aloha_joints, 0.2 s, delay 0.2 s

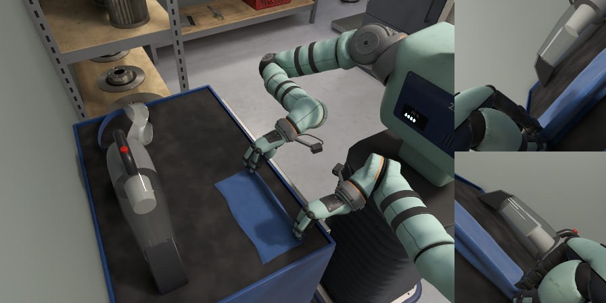R joints 39 58 -51 141 30 -103 109, 452 -169 22, 50 1 -87, 87 2 50, 0, tips 11 30 105, 17 40 105, 3 40 105. L joints 81 36 -88 129 60 -135 158, 448 35 22, 49 2 -87, -87 -2 -49, 0, tips 12 -33 105, 18 -44 106, 3 -43 106. Torso joints 265. Camera 724 286 632, -29 -64 -72, -90 44 -3
[1.414, 0.630, -1.529, 2.254, 1.048, -2.362, 2.763, 0.00, 0.012, -0.033, 0.105, 0.018, -0.044, 0.106, 0.003, -0.043, 0.106, 0.688, 1.005, -0.882, 2.464, 0.516, -1.794, 1.898, 0.00, 0.011, 0.030, 0.105, 0.017, 0.040, 0.105, 0.003, 0.040, 0.105, 0.265]

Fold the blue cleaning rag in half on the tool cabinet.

[1.415, 0.630, -1.530, 2.251, 1.045, -2.359, 2.761, 0.08, 0.012, -0.026, 0.104, 0.017, -0.054, 0.106, 0.003, -0.056, 0.106, 0.688, 1.005, -0.883, 2.464, 0.517, -1.793, 1.898, 0.05, 0.012, 0.025, 0.104, 0.018, 0.055, 0.107, 0.003, 0.054, 0.106, 0.265]
